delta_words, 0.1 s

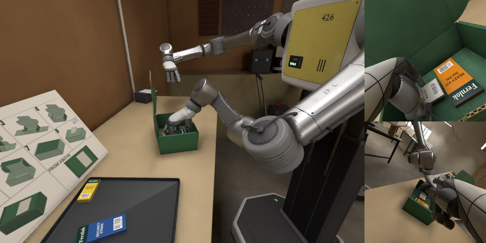R -52 241 947, 5 97 -24, 17 -24 -96, 0, tips 30 105 101, 29 155 105, 5 37 83, -10 34 77. L -37 387 650, -3 100 -1, 98 3 18, 24, tips 15 -23 122, 17 -77 124, 7 -48 71, -11 -45 63. Camera 1263, -2 43 90, 100 4 0

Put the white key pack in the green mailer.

R right 0 open 1t500500500i500500500m500500501r500500500 L left 1 down 14 tipaway 0 close 15t499496499i501503499m500500500r500500500
